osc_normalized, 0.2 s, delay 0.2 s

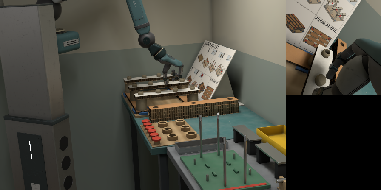R 309 -483 129, 6 -1 -100, 37 -93 3, 19, tips 21 4 124, 20 36 110, 5 40 64. Base. Camera -1402 -1205 563, 86 45 -25, 45 -89 -6

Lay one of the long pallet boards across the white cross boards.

[0.003, 0.002, 0.000, 0.000, 0.000, 0.000, 0.61, 0.000, 0.000, 0.000, 0.000, 0.000, 0.000, 0.000, 0.000, 0.000, 0.000, 0.000, -0.013]
